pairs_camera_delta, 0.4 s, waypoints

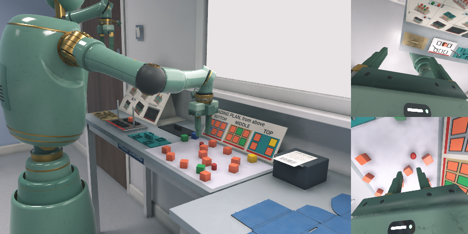R 105 58 1251, -1 97 26, 81 -14 56, 37. L -369 -370 1758, 0 97 25, 56 21 -80, 110. Base. Camera 441, 0 -97 -25

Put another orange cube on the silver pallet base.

R: position x=+1 y=+0 z=-8 rotation rx=-0.1 ry=+27.5 rz=+7.5 | L: position x=+0 y=+0 z=+0 | base forward=+0 left=+0 turn_left=+0.0
